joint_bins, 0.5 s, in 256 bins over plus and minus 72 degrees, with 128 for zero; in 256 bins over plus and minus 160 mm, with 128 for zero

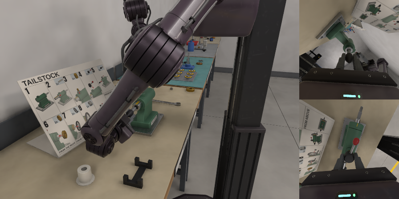R joints 91 20 -113 122 -70 -11 94, 306 -49 206, 0 0 -100, -99 -10 0, 30. L joints 41 41 -96 67 -26 72 -32, 340 74 125, -27 -96 0, 68 -19 71, 23. Torso joints 931. Base. Camera 212 817 494, 6 -92 -38, -100 -7 0

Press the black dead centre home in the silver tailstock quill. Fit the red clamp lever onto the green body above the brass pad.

125 128 126 125 130 124 128 1 127 128 129 129 128 127 128 0 128 128 128 128
